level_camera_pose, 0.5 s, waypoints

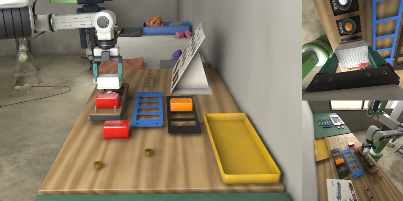R -179 395 1346, 0 100 0, 100 0 -2, 85. Base. Camera 533, -1 35 94, 100 3 0
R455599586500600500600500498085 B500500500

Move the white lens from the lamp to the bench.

R480598545500600500600500498075
